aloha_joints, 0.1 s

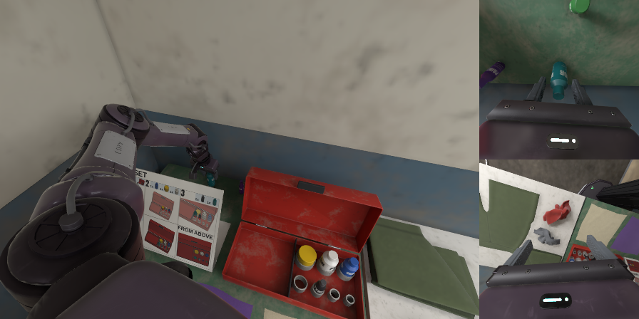R joints 15 130 -2 134 -70 37 89, 319 -351 412, 0 0 -100, -71 71 0, 110. L joints 77 65 -121 57 -35 12 114, 497 599 69, 24 8 -97, -34 94 -1, 52. Torso joints 855. Base. Head 43 43. Camera 115 58 771, 53 50 -68, 68 -73 0
[1.348, 1.131, -2.119, 1.000, -0.609, 0.202, 1.986, 0.47, 0.260, 2.270, -0.043, 2.338, -1.221, 0.649, 1.560, 1.00, 0.855, 0.000, 0.000, 0.000, 0.749, 0.750]

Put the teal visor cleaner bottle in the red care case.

[1.285, 1.080, -2.108, 0.924, -0.568, 0.230, 1.999, 0.47, 0.262, 2.270, -0.044, 2.339, -1.221, 0.649, 1.560, 1.00, 0.855, 0.000, 0.000, 0.000, 0.749, 0.752]
